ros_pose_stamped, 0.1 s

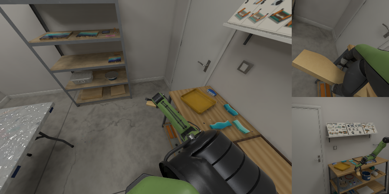R 500 -438 947, 1 -2 -100, 56 -83 2, 33, tips 16 22 124, 24 70 125, 7 70 125, -11 43 55. Base. Head -34 46. Camera 117 -46 1604, 57 -39 -72, -56 -83 0
pose: {position: {x: 0.5000, y: -0.4378, z: 0.9467}, orientation: {x: 0.956, y: 0.294, z: 0.001, w: 0.010}}
gripper: {position: 0.0329}
thumb: {thumb_x: 0.0158, thumb_y: 0.0219, thumb_z: 0.1240}
index: {index_x: 0.0238, index_y: 0.0699, index_z: 0.1254}
middle: {middle_x: 0.0071, middle_y: 0.0697, middle_z: 0.1253}
ring: {ring_x: -0.0107, ring_y: 0.0432, ring_z: 0.0554}
base: {forward: 0.0000, left: 0.0000, turn_left: 0.000}
head: {pan: -0.600, tilt: 0.801}

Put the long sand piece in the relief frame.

pose: {position: {x: 0.5000, y: -0.4375, z: 0.9474}, orientation: {x: 0.956, y: 0.294, z: 0.002, w: 0.009}}
gripper: {position: 0.0183}
thumb: {thumb_x: 0.0183, thumb_y: 0.0496, thumb_z: 0.1151}
index: {index_x: 0.0222, index_y: 0.0555, index_z: 0.1213}
middle: {middle_x: 0.0056, middle_y: 0.0562, middle_z: 0.1210}
ring: {ring_x: -0.0108, ring_y: 0.0433, ring_z: 0.0553}
base: {forward: -0.0584, left: 0.0000, turn_left: -0.001}
